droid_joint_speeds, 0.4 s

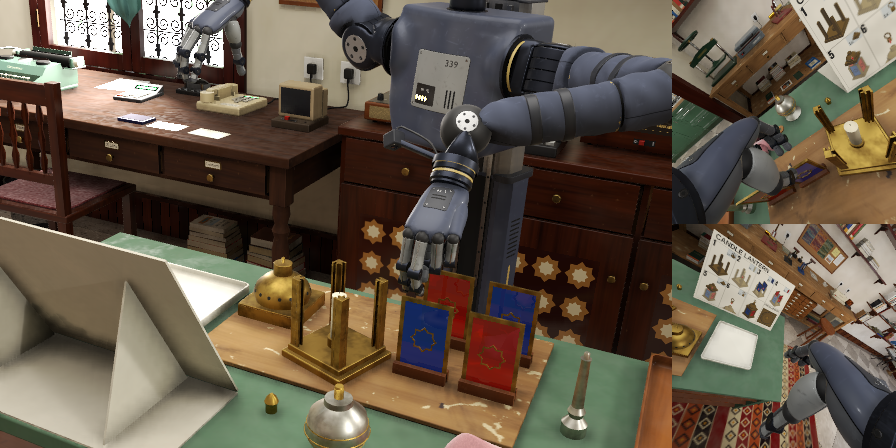R joints -13 136 28 121 102 -50 57, 473 -242 1155, 0 0 -100, 100 0 0, 96, tips 15 -12 123, 21 106 124, 4 106 125, -13 107 122, -28 104 102. L joints 106 61 -114 110 57 -65 77, 561 317 964, 1 0 -100, -95 -31 -1, 26, tips 15 -26 124, 24 -67 125, 6 -68 125, -10 -41 64, -21 -40 59. Torso joints 679. Base. Camera 1368 899 1433, -68 -63 -37, -69 72 4

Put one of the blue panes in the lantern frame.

[0.00, 0.00, 0.00, 0.00, 0.00, 0.00, 0.00, 0.00, 0.000, 0.000, 0.000, 0.000, 0.000, 0.000, 0.000, 0.000, 0.000, 0.000, 0.000, 0.000, 0.000, 0.000, 0.000, -0.01, 0.08, 0.00, 0.02, -0.01, 0.01, -0.05, 0.73, 0.000, 0.000, 0.000, 0.000, 0.000, 0.000, 0.000, 0.000, 0.000, 0.001, 0.003, 0.001, 0.000, 0.000, 0.000, 0.000, 0.000, 0.000, 0.000]
